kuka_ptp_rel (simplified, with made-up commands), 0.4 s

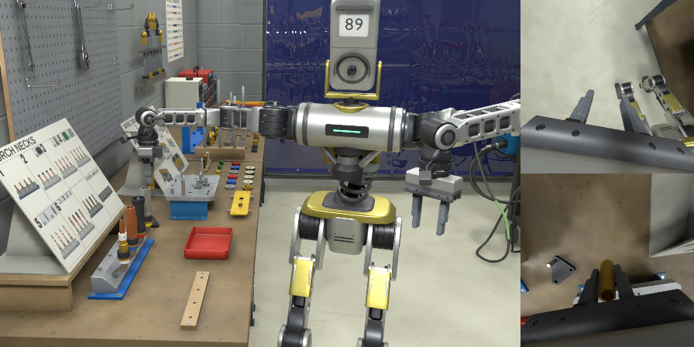R joints 100 138 -93 92 -97 95 27, 31 -656 103, 0 0 -100, -95 -30 0, 26. L joints 126 54 -121 119 -72 80 30, 375 223 183, 0 0 -100, -46 -89 0, 47. Torso joints 376. Base. Camera 1493 156 618, -92 -27 -29, -28 96 1

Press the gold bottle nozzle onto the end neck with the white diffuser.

R: PTP_REL {A1 -0.91, A2 -8.78, A3 3.88, A4 -0.17, A5 1.78, A6 4.08, A7 8.27}
R: GRIP(0.0)
L: PTP_REL {A1 -0.04, A2 0.03, A3 -0.03, A4 0.03, A5 -0.06, A6 -0.05, A7 0.00}
